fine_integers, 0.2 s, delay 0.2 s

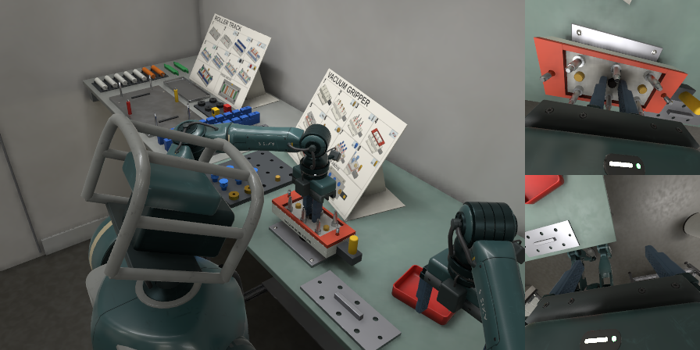R 375 -282 200, 0 0 -100, 0 -100 0, 110. L 490 193 78, 1 0 -100, 0 -100 0, 22. Base. Camera -160 -534 821, 48 69 -54, 82 -57 -1
37545,-28218,19970,-31415,2,-2,11000,49026,19335,7793,31369,-78,89,2158,0,0,0

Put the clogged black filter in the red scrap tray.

37544,-28220,19968,-31415,2,-1,11000,49025,19339,7770,31368,-77,85,858,-6,10,0
